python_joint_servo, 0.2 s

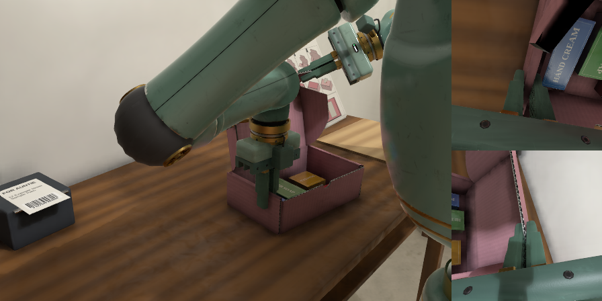R joints 28 26 -44 119 60 -59 -52, 440 20 236, 43 79 -44, 61 10 79, 2. L joints 32 45 -64 121 78 -110 110, 310 192 56, 1 0 -100, 17 -98 0, 9. Torso joints 390. Base. Camera -317 619 463, 81 -44 -38, -48 -88 0
right.servo_j([0.484, 0.447, -0.763, 2.073, 1.042, -1.025, -0.901])
right.gripper.move(0.002)
left.servo_j([0.550, 0.788, -1.109, 2.105, 1.369, -1.917, 1.924])
left.gripper.move(0.009)
torso.move(0.390)
base.move(0.000, 0.000, 0.000)

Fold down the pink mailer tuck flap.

right.servo_j([0.418, 0.446, -0.761, 2.080, 0.935, -0.911, -1.002])
right.gripper.move(0.001)
left.servo_j([0.543, 0.787, -1.110, 2.096, 1.359, -1.905, 1.914])
left.gripper.move(0.000)
